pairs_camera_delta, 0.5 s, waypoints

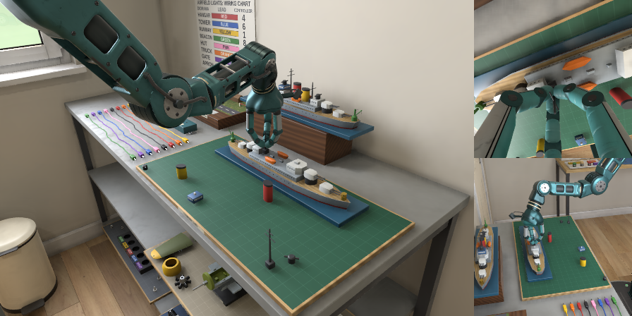R 76 -44 939, 5 89 46, -25 46 -85, 0, tips 0 -8 152, 8 5 152, -7 4 152. Base. Camera 491, -5 -89 -46

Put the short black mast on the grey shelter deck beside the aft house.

position x=+0 y=+5 z=+3 grip=-1 thumb thumb_x=+0 thumb_y=+2 thumb_z=-1 index index_x=-5 index_y=-3 index_z=-2 middle middle_x=+5 middle_y=-2 middle_z=-2 | base forward=+0 left=+0 turn_left=+0.0
